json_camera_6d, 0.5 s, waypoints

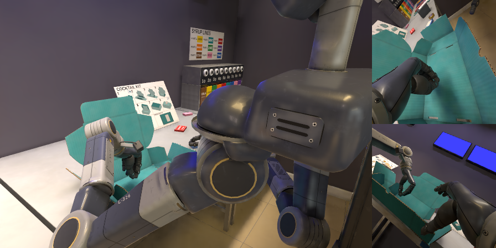R 50 120 866, -87 41 26, -47 -86 -21, 96, tips 15 -12 123, 21 106 124, 4 106 125, -13 106 121, -27 102 104. L -184 180 816, -2 93 36, -37 32 -87, 0, tips 15 -46 123, 21 -53 125, 4 -49 124, -13 -51 122, -27 -53 109. Base. Camera 1368, 4 -95 -31
{"right": {"position": [0.050, 0.120, 0.866], "rotation": [-0.137, 0.309, -0.941, -0.470, -0.857, -0.213], "gripper": 0.096, "thumb": [0.015, -0.012, 0.123], "index": [0.021, 0.106, 0.124], "middle": [0.004, 0.106, 0.125], "ring": [-0.013, 0.106, 0.121], "little": [-0.027, 0.102, 0.104]}, "left": {"position": [-0.184, 0.180, 0.816], "rotation": [0.927, 0.154, -0.341, -0.373, 0.324, -0.869], "gripper": 0.000, "thumb": [0.015, -0.046, 0.123], "index": [0.021, -0.053, 0.125], "middle": [0.004, -0.049, 0.124], "ring": [-0.013, -0.051, 0.122], "little": [-0.027, -0.053, 0.109]}, "base": [0.000, 0.000, 0.000]}

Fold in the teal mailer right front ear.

{"right": {"position": [0.032, 0.152, 0.892], "rotation": [-0.251, 0.286, -0.925, -0.309, -0.929, -0.204], "gripper": 0.096, "thumb": [0.015, -0.012, 0.123], "index": [0.021, 0.106, 0.124], "middle": [0.004, 0.107, 0.125], "ring": [-0.013, 0.106, 0.121], "little": [-0.028, 0.104, 0.102]}, "left": {"position": [-0.184, 0.211, 0.829], "rotation": [0.928, 0.156, -0.340, -0.373, 0.324, -0.870], "gripper": 0.000, "thumb": [0.020, -0.076, 0.105], "index": [0.019, -0.034, 0.116], "middle": [0.005, -0.041, 0.120], "ring": [-0.013, -0.051, 0.122], "little": [-0.028, -0.054, 0.109]}, "base": [0.000, 0.000, 0.000]}
